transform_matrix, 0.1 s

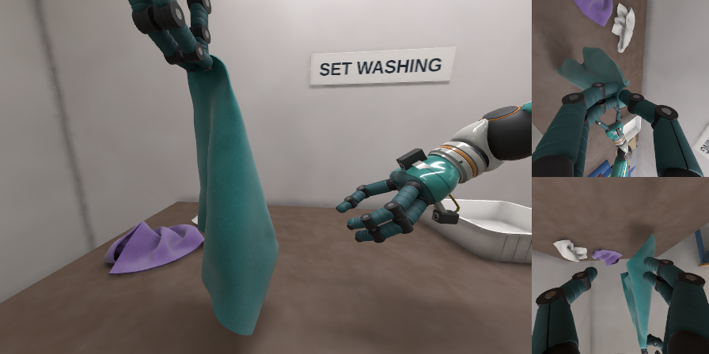R 496 -92 166, -1 82 -57, -100 -2 0, 65, tips 0 -42 145, 12 40 147, -12 41 147. L 424 126 392, 61 -8 -79, 79 -9 61, 0, tips 0 6 142, 12 -9 146, -12 -9 146. Base. Head 8 12. Camera 200 13 292, 97 14 -21, 14 -99 0
right matrix: 0.007 -1.000 -0.013 0.496 -0.568 -0.015 0.823 -0.092 -0.823 0.001 -0.568 0.166; gripper: 0.065; thumb: 0.000 -0.042 0.145; index: 0.012 0.040 0.147; middle: -0.012 0.041 0.147
left matrix: 0.121 0.786 0.606 0.424 0.993 -0.095 -0.076 0.126 -0.002 0.610 -0.792 0.392; gripper: 0.000; thumb: 0.000 0.006 0.142; index: 0.012 -0.009 0.146; middle: -0.012 -0.009 0.146
base: 0.000 0.000 0.000
head: 0.141 0.210

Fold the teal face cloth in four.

right matrix: 0.008 -1.000 -0.014 0.496 -0.568 -0.016 0.823 -0.092 -0.823 0.001 -0.568 0.167; index: 0.012 0.041 0.147
left matrix: 0.241 0.769 0.592 0.424 0.970 -0.190 -0.149 0.127 -0.002 0.610 -0.792 0.392; thumb: 0.000 -0.009 0.134; index: 0.012 0.005 0.139; middle: -0.012 0.005 0.139
